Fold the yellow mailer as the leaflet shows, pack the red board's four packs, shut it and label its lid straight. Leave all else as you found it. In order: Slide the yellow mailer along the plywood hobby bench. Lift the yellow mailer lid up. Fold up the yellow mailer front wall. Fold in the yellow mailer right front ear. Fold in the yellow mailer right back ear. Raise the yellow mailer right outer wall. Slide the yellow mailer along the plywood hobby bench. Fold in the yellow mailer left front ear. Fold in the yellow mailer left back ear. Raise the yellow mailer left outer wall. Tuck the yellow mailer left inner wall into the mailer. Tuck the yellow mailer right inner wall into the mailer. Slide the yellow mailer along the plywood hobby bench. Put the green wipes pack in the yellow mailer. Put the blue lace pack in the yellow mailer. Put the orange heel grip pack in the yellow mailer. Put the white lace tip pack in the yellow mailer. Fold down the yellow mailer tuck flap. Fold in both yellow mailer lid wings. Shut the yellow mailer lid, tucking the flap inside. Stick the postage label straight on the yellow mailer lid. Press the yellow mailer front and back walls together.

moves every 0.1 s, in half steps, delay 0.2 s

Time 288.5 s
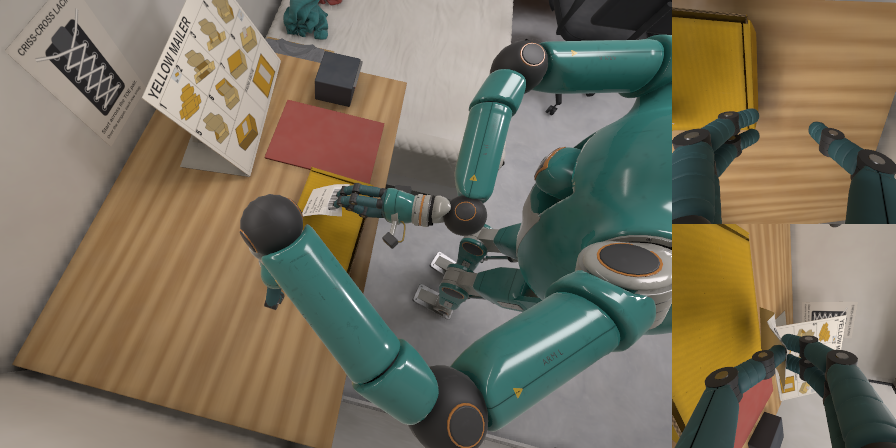C570 R510643315410534526467406509000t500494644i512505647m488505646e591605366 L483644275497599490470490405050t500534645i512467647m488467646e537602229

R498538497500504500500
R504544495498502497500
R511542495497502492500
R517540494496500490500
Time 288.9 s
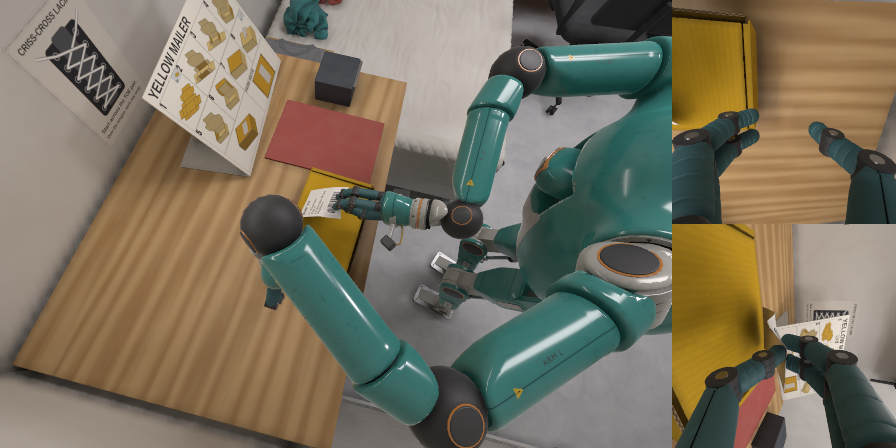C570 R510647314410534527467406510000t500494644i512505647m488505646e591608365 L483644274497599490470490405050t500534645i512467647m488467646e537602229

R522540493497500488500e502512499
R517536494495500484500e500508500
R511532495495500484500e500510500
R506520499
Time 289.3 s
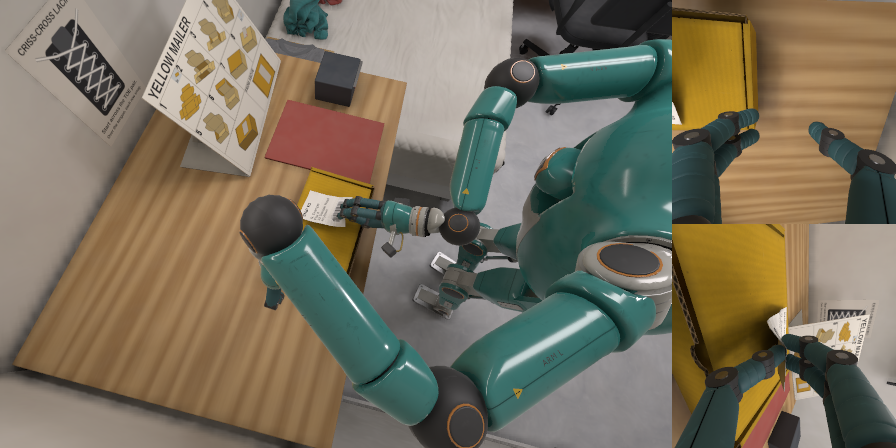C570 R514656313413541527461409512000t500494644i512505647m488505646e591612364 L483644274497599490470490405050t500534645i512467647m488467646e537602229

R502506499500500496500
Rt500515492i500481489m500484491
R500504500500500500500t500517491i500479488m500482490
Rt500520489i500477487m500480489
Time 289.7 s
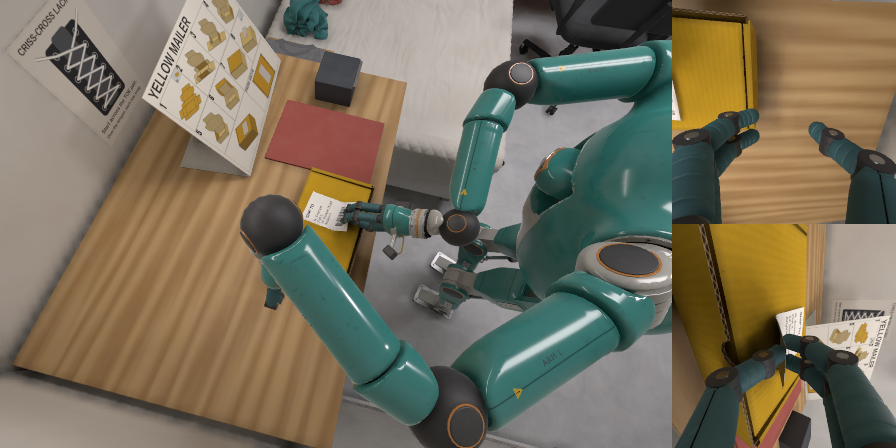C570 R515660312416548526454412514000t500494644i512506647m488505646e591613364 L484643274497599490470490405050t500534645i512467647m488467646e537602229

hold
Rt500519489
R502504503500492500500
R503504505500486500500
R503504505502488499500
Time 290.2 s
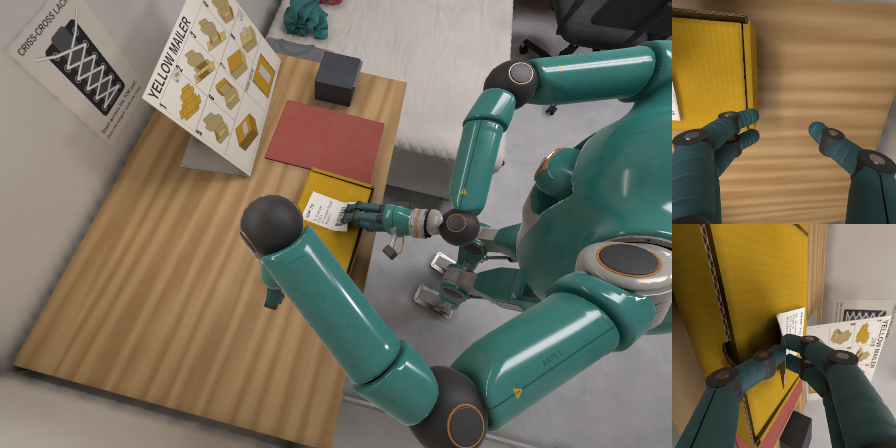C570 R515660312416548525454412514000t500494644i512506647m488505646e591613364 L484644274497599490470490405050t500534645i512467647m488467646e537602229

hold
R499502503
R499502503501500502500
hold
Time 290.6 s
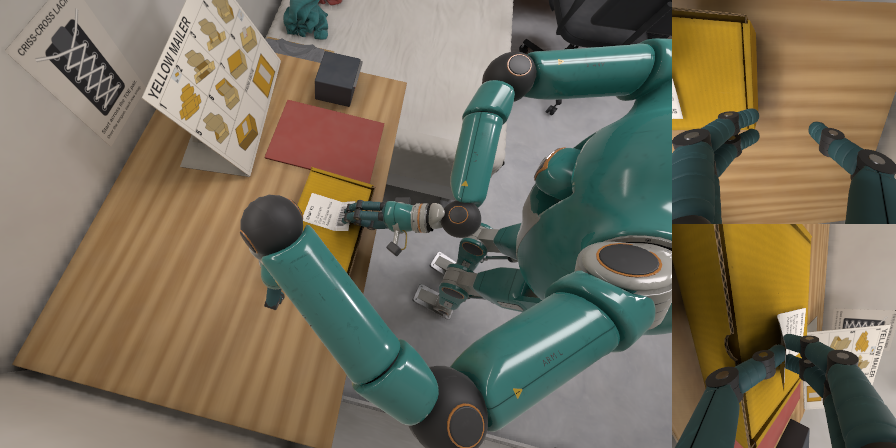C570 R516660312415549520452413511000t500494644i512506647m488505646e591613369 L484644274497599490470490405050t500534645i512467647m488467646e537602229

hold
L504522540498502501500
L508544580
L511548597
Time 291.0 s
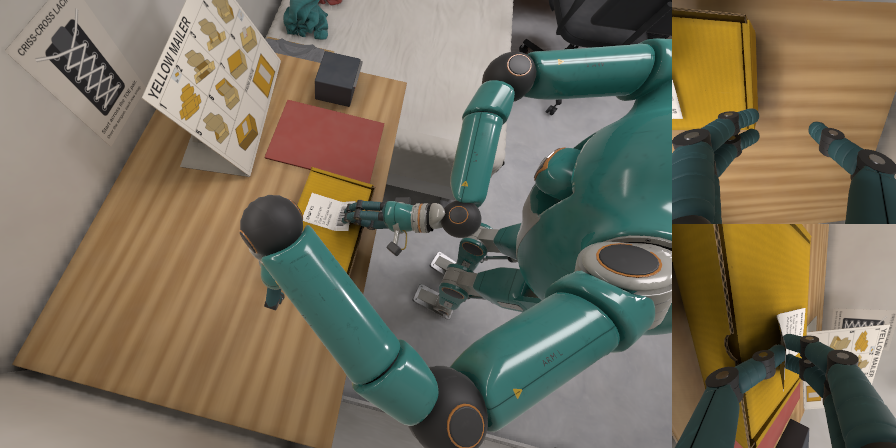C570 R516660313415548520453412511000t500494644i512506647m488505646e591613369 L483644275497599490470490405050t500534645i512467647m488467646e537602229

L513538596e478520559
L520528596501500502500e481506557
L528522593e484510557
Ri500476486 L529526581
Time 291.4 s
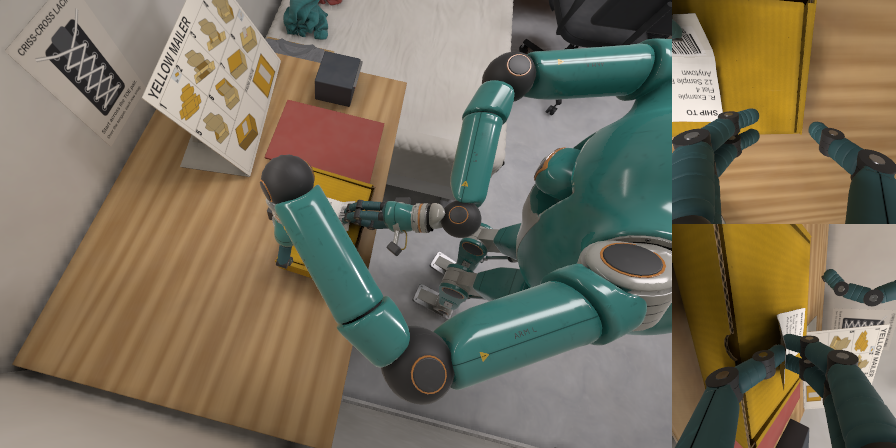C570 R516660313415548520453412511000t500494644i512506647m488505646e591613369 L486653296496599490469489405050t500534645i512467647m488467646e532609241

L524532565
L515536535
L506536510
L502524499
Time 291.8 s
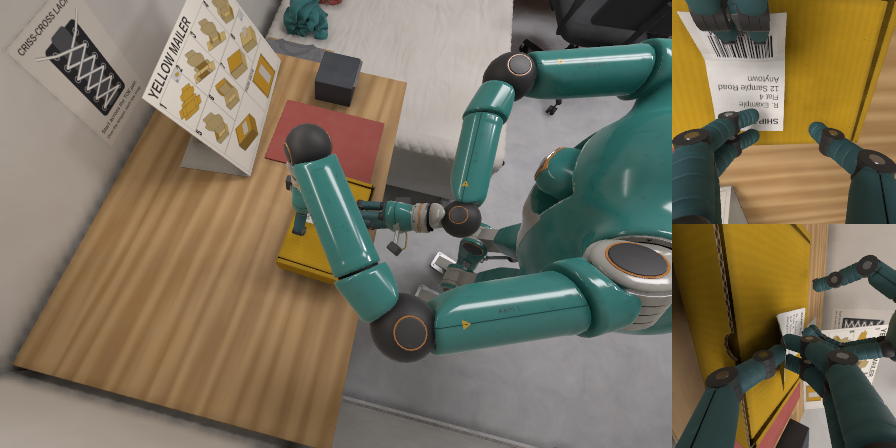C570 R516660313415548520453412511000t500494644i512506647m488505646e591613369 L492660313496599490469489405050t500534645i512467647m488467646e529612252

hold
Li500498501
Li500497502m500497502
Li500496502m500496502
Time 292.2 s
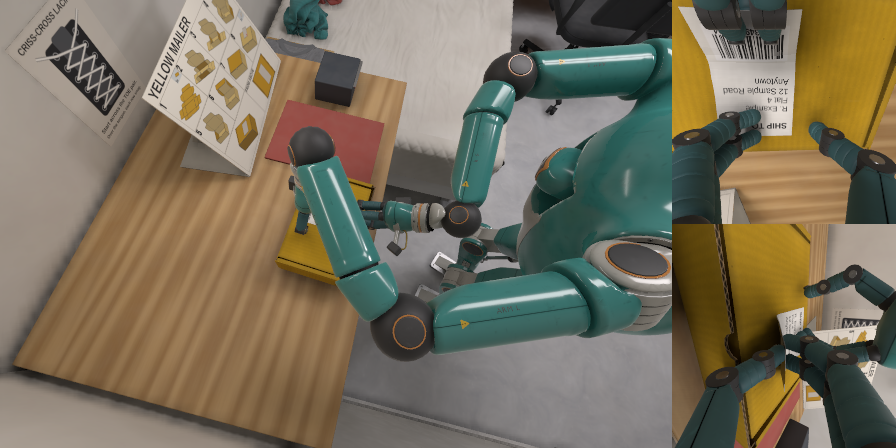C570 R516660313415548520453412511000t500494644i512506647m488505646e591613369 L493661313495600492470491405048t500534645i512469645m488469645e529614252

Lm500495502
Rt500514493i500482490m500485492 Li500495502m500495502
Rt500505498i500493497m500495498 Lm500494502
Rt500499500i500501500m500501500 Li500494502
Rt500498500i500502500m500502500 Lm500494502
Rt500496500i500503500m500503500 Li500494502m500493502
Rt500495500i500503499m500503499
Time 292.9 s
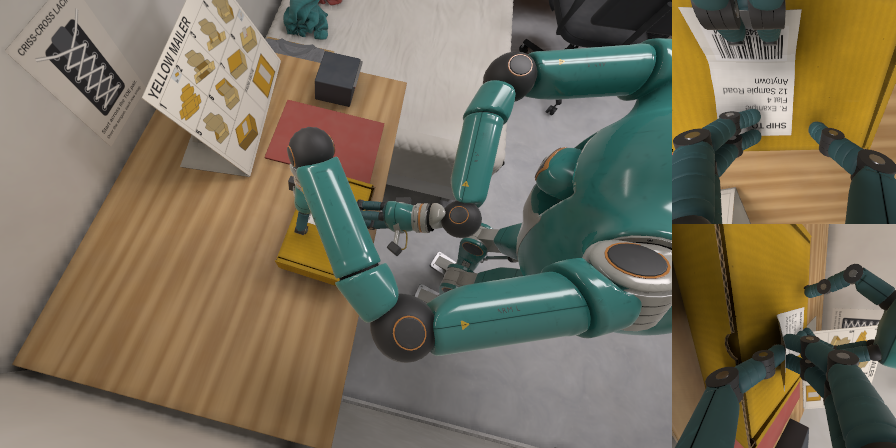C570 R516660313415548520453412511000t500494644i512507647m488506647e591613369 L493661313495600492470491405048t500534645i512469646m488469646e529614252

Rt500486501i500510500m500511500 Li500493502
Rt500483501i500509500m500509500 Lm500493502
Rt500482502 Lm500492502
Rt500483502m500503500 Li500493502
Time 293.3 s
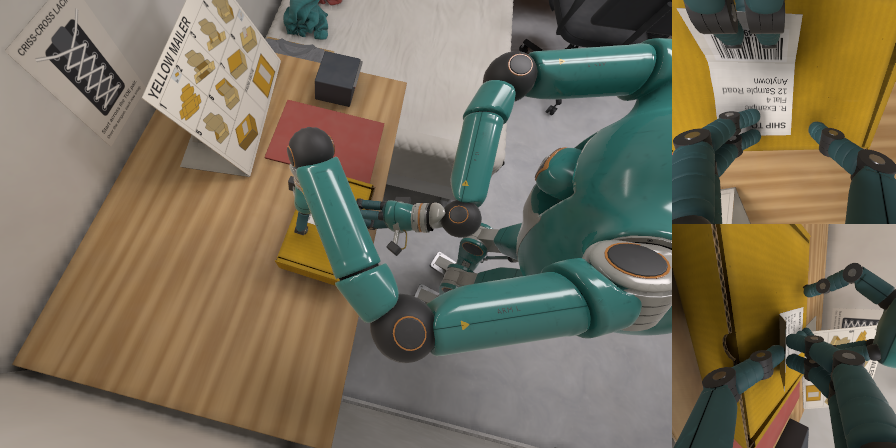C570 R516660313415548520453412511002t500492644i512512647m488511646e591612369 L493661313496600492470491405049t500534645i512468646m488469646e529614252

R502512499500502500500t500481502i500503500m500503500
R505504497500508500500t500481502 Lm500492502
R510498494500514500500t500481502m500502500 Li500492502
R521500489501512502500t500485502 Lm500491502
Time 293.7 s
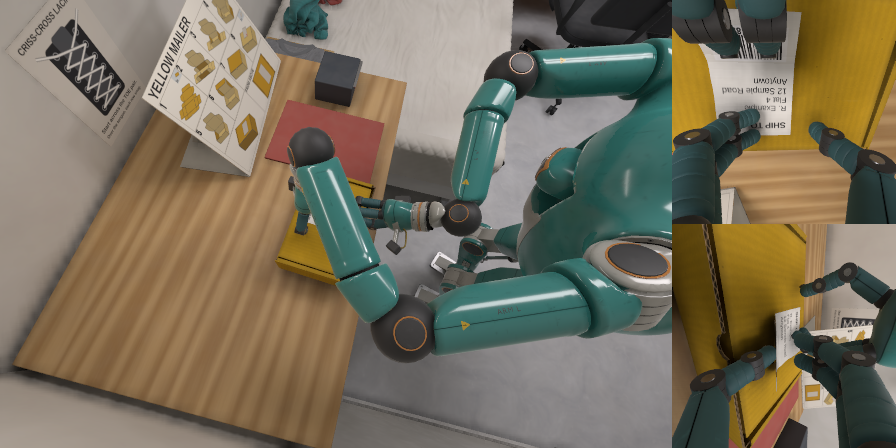C570 R515659313415548520453412511018t500483643i512518647m488518647e591612369 L493661313495600492470491405049t500534645i512468646m488468646e529614252

R535504488
R546506483t500492501 Li500492502m500491503
R550504485t500493500e498496501
R555486513t500495500e497482530 L492518498m500494502
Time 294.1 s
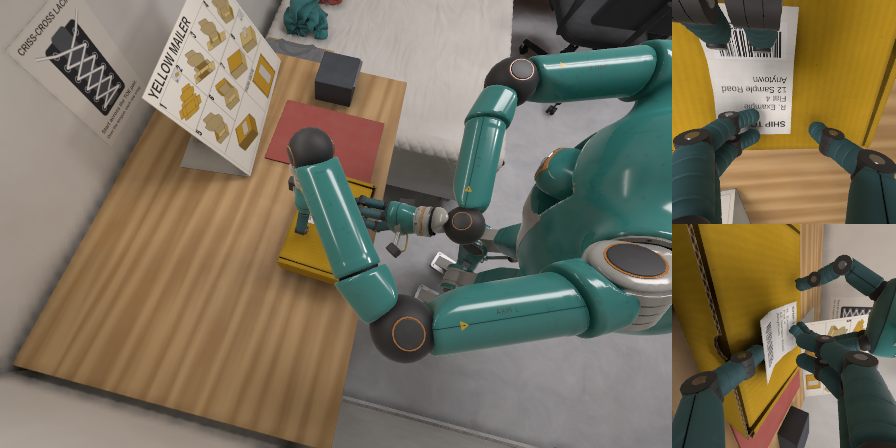C570 R518657313416548527455412515031t500472646i512520647m488520647e591612365 L493661313496600492469491405050t500534645i512467647m488467646e529614252

R570464544i500502500m500502500e500472564 L489520497m500495501
R571448564t500498499e506466577 L490520499i500497501m500497501
R566448567t500501499e510466576 L490518499i500499502m500504499
R560452569t500503499e514468571 L487518499m500506498
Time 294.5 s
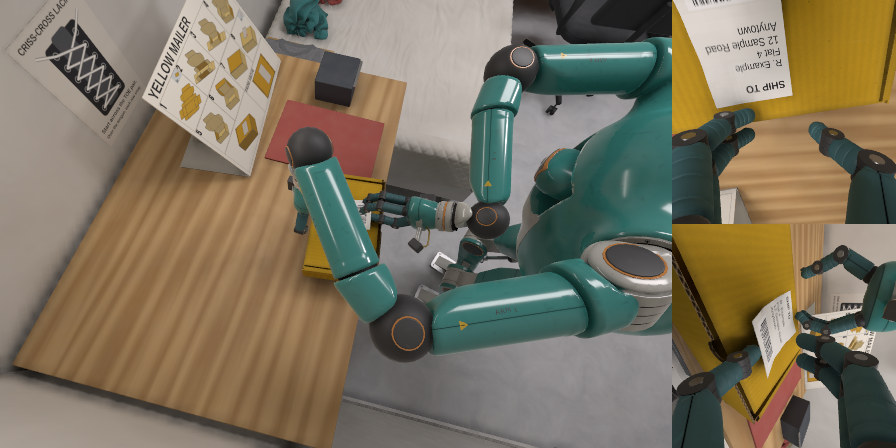C570 R529654316416548526455412514036t500467647i512520647m488520647e591609373 L492661313497600493469492405055t500534645i512463647m488461649e529614252

R554458563t500505500e515472566 L492516498i500499501
R533474541t500506500 L514518492
Rt500506500 L535516485
L546514479i500499502
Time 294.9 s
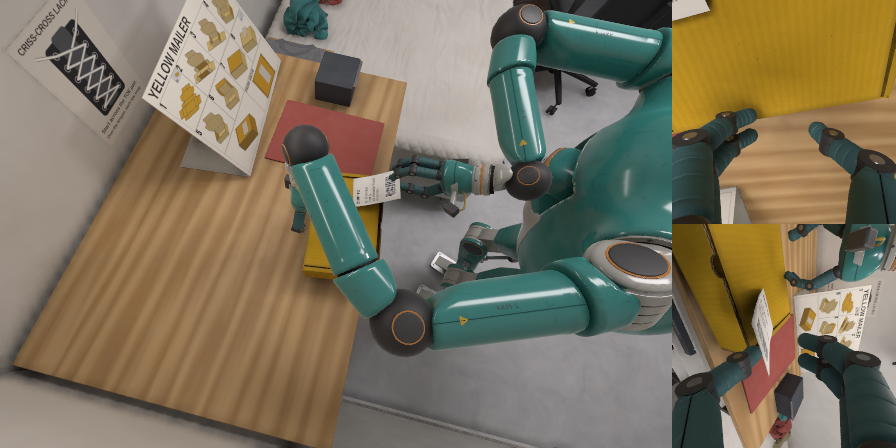C570 R543643331416548526454412514035t500470646i512522647m488522647e594602389 L491661314497600492469491405052t500534645i512465647m488466647e529614254

R499500498t500503500 L553514476
Rt500502500 L556514477
L554514478
L554514478
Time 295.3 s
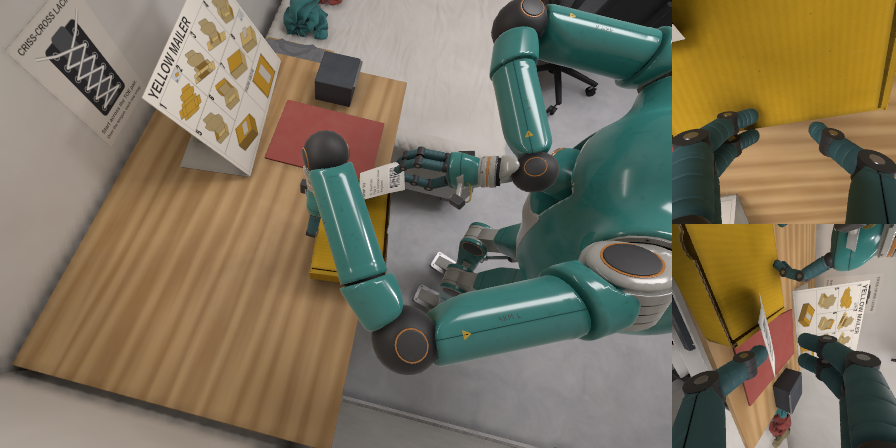C570 R545642332416548526454412515029t500475646i512522647m488522647e594602391 L500661311495600492470491405050t500534645i512467646m488467646e530614247

L552508477e509492473
L533480477i500496502e505466478
L508446476e504448481
L487428461i500500499e508448476
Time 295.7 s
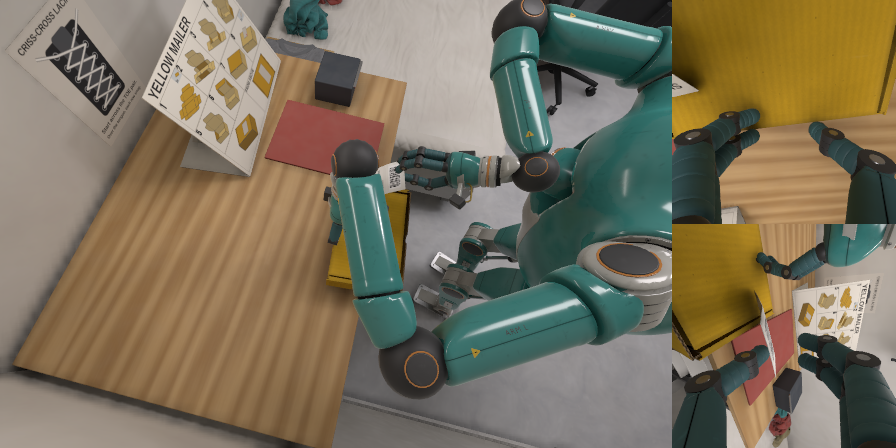C570 R545642332416548526454412515028t500477646i512522647m488522647e594602391 L511661307495600492470491405049t500534645i512468647m488467646e532613240

L475432445i500502498e515456464
L472442437e519462462
Rt500499500 L471440438
L469442439
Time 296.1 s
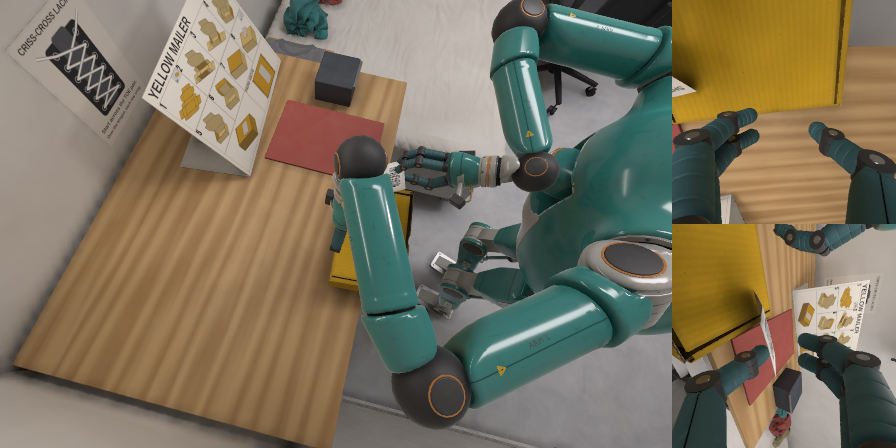C570 R545642332416548526454412515028t500477646i512522647m488522647e594602391 L509648299496599490469489405051t500534645i512466647m488467646e534603234

L471450443
L483470466
L495490489
hold
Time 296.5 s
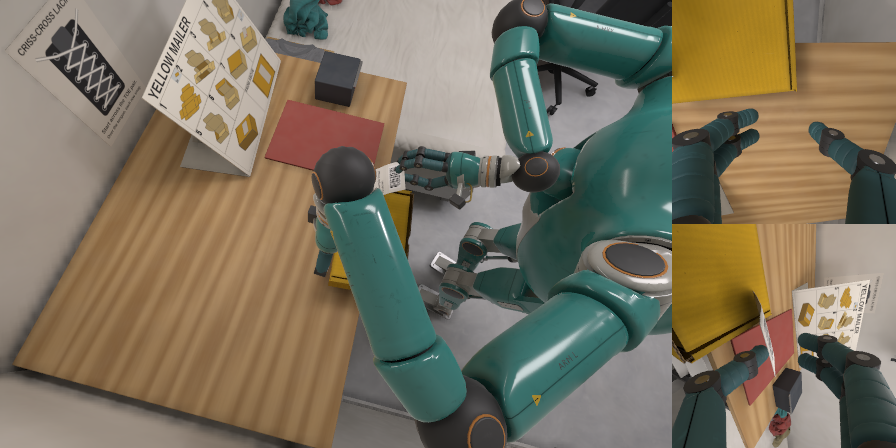C570 R545642332416548526454412515029t500476646i512522647m488522647e594602391 L503635285496599490469490405050t500534645i512467646m488467646e539595226

L498502501
Rt500500499
L504506502t500502500i500499500m500498500
L527526509503496498500
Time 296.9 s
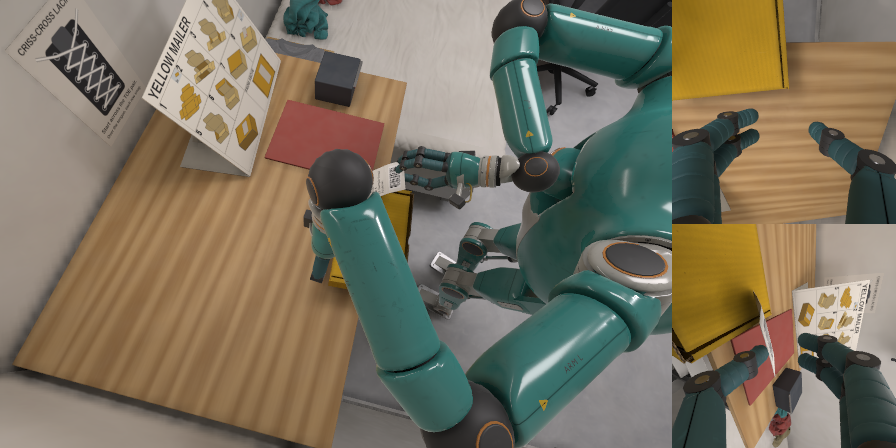C570 R545642332416548527454412515029t500476646i512522647m488522647e594602391 L502634284496599490469489405050t500534645i512467646m488467646e539595226

L549550519508490497500t500503500i500497500m500497500
L559560522511488498500
Rt500500501 L560560524512488497500
L557562523511490495500
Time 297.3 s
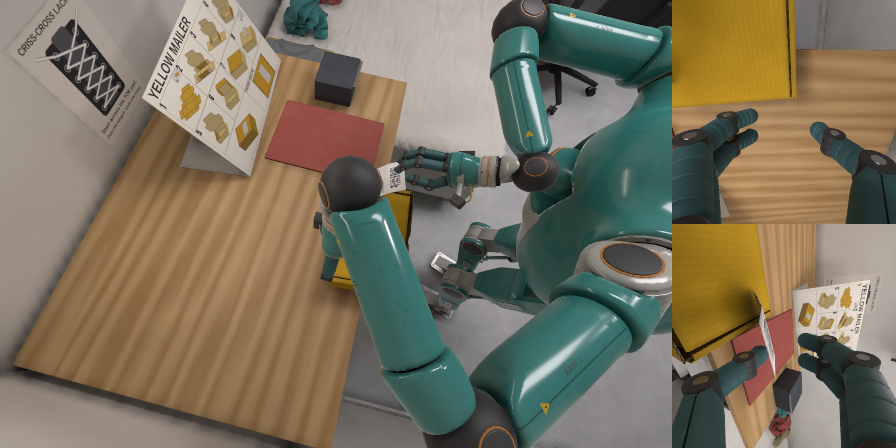C570 R545642332416548526454412515029t500476645i512522647m488522647e594602391 L508640286497600493473492404053t500536645i512466646m488465646e541595224

L549562521508490497500t500502500i500498500m500498500
L532556513506494499500
L514550508503498498500
L504546502
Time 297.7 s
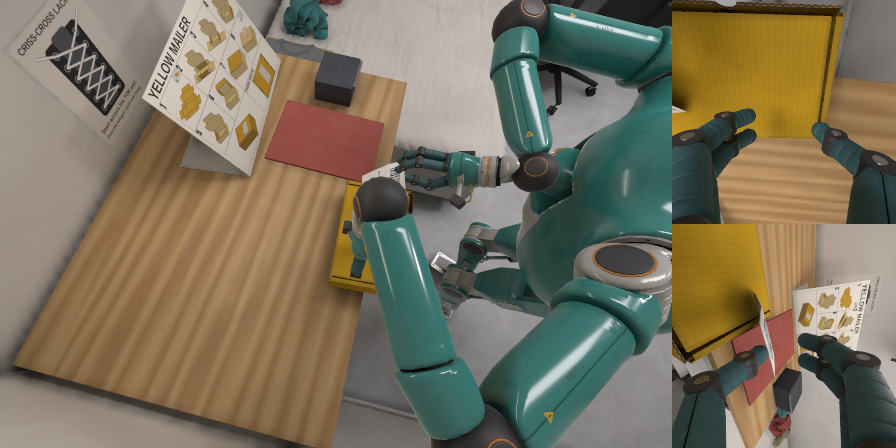C570 R545642332416548526454412515029t500476646i512522647m488522647e594602391 L520653291499600500481499402057t500537645i512464646m488464646e543597220

R496500500 L496540500
R474500507 L473524503
R451502512 L449514508
R436504511 L435512513t500501501m500499501e480518529
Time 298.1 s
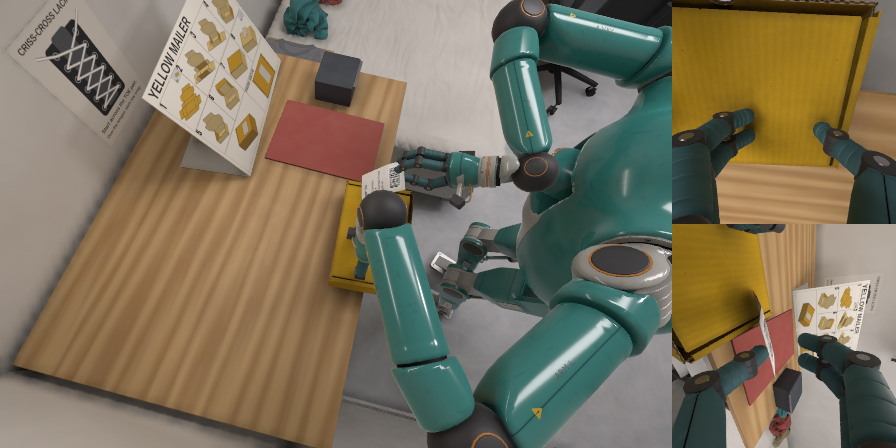C570 R544642332416548527454412515029t500476646i512522647m488522647e594602391 L522662292499600501482501402059t500539645i512462646m488463646e543601220

R435500510 L433512514
R437498509 L433512514
R438500510e498496497 L435512513t500501501
R436500511e498494497 L434512511m500498501
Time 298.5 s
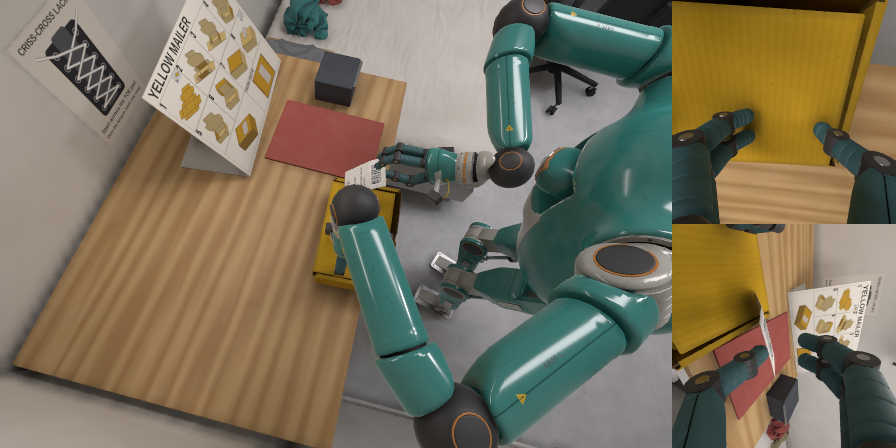C570 R533642335417548527454412515029t500476646i512522647m488522647e595602391 L510662295499600501482501402059t500539645i512462646m488463646e539604225

R441494508e497496492 L439508508
R460474497503500508500e496490486 L458476500
R479460482504502514500e494484475 L480444487498500501500t500500501m500500501
R489464464504504514500e490488457 L487436461497500502500t500494499i500504500m500505499
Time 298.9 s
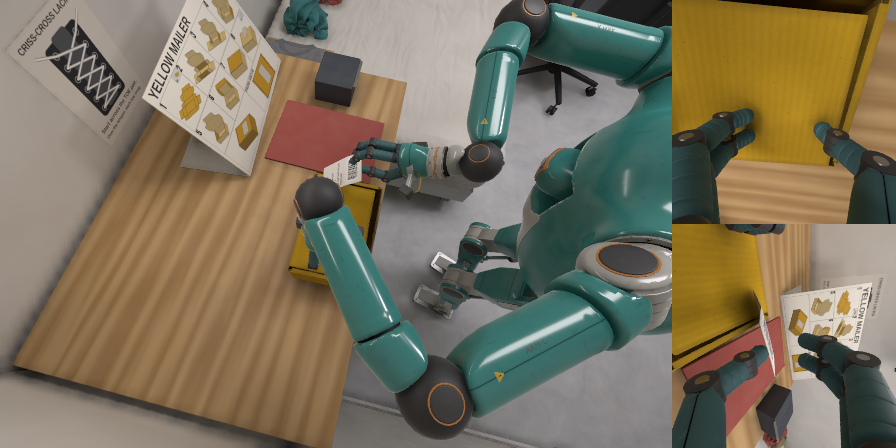C570 R519642337417548527454412515029t500476646i512522647m488522647e594601390 L497662297500600501482501402060t500539645i512462646m488463646e535608232

R489478448505506511500e488496439 L486452436492500503500t500488498i500508499m500510498
R482492441504506510500e488504427 L482468422489500502500t500497499i500502500m500502499
R477496437503506508500e491506421 L478470419489500502500t500493499i500507500m500506500
R479500436501506506500e494508419 L481472420489500502500t500503501i500500501m500499501
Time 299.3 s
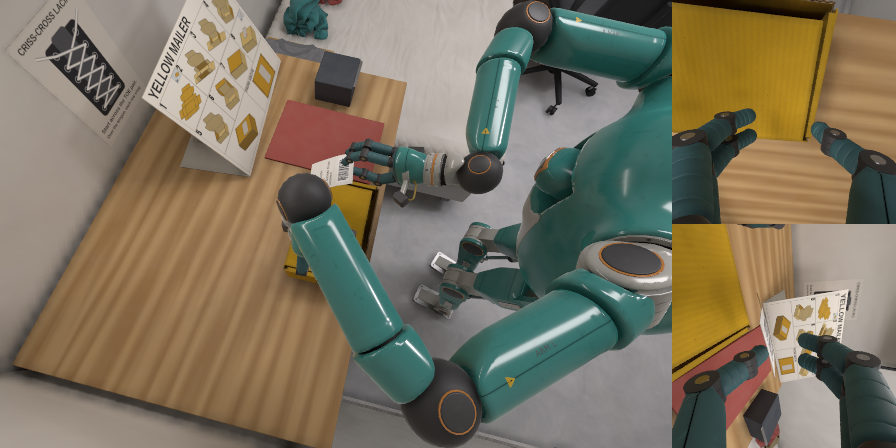C570 R515634330413539531463408513029t500476646i512522647m488522647e592599381 L493651289499600498482497402051t500534645i512466646m488466646e536602230

R482498441501504506500 L483472428491500501500t500502501
R488498462502502503500 L490482454
hold
L498500501498500501500
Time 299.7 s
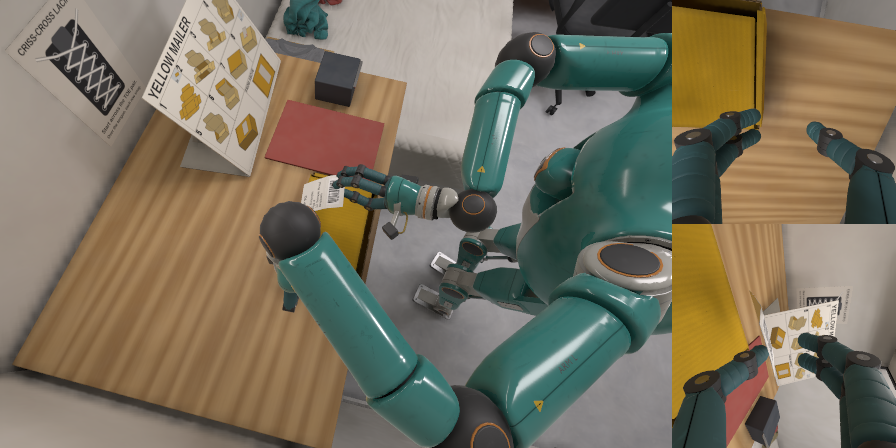C570 R511634316413534535468406513029t500476646i512522647m488522647e591600364 L489645272497600491482490402048t500533645i512468647m488468646e541597223

hold
hold
hold
R509522492502510499500
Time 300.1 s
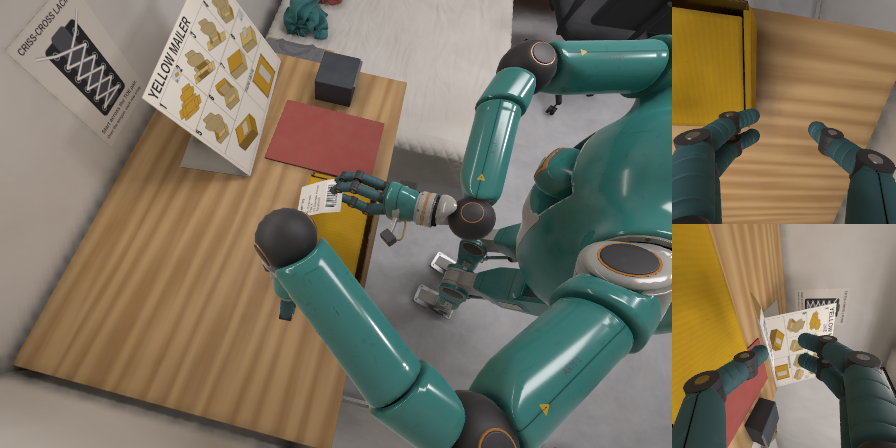C570 R510633315413534536469406513029t500476646i512522647m488522647e591601361 L488644270497599490482489402049t500534646i512468647m488467647e541596223

R517542485504520500500
R517548482506520499500 L500502500
R518544487504514495500t500500499
R517542494499508491500
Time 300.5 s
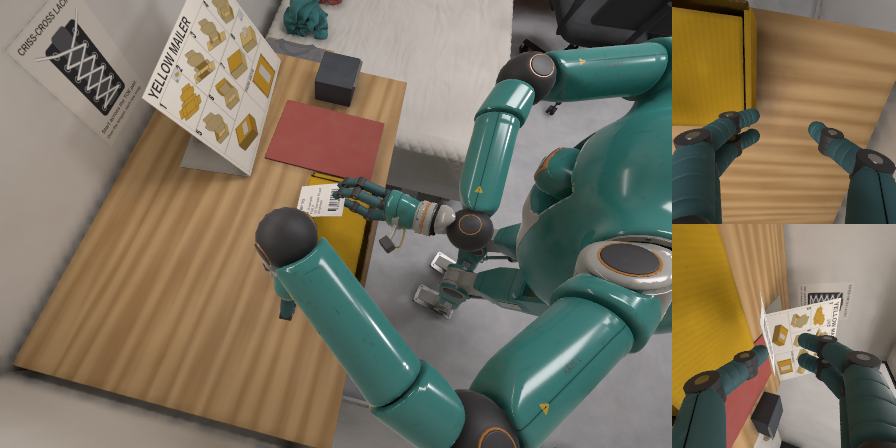C570 R512638313416534542469406513029t500476646i512522647m488522647e591604356 L488644270497599489482489402049t500534646i512468647m488467647e541596223

R517538497497504488500
R517536497497500483500e501508497
R514536496497500480500
R507534500496500482500t500500501
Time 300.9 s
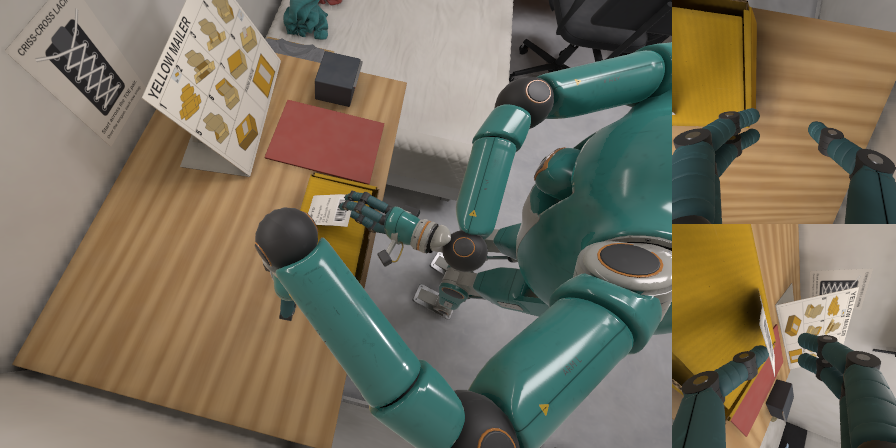C570 R516647312421538548464408515029t500476645i512522647m488522647e593610350 L488644270497599489482489402049t500534646i512468647m488467647e541596223

R503532501495500484500
R500518500496500490500
R502506499
hold
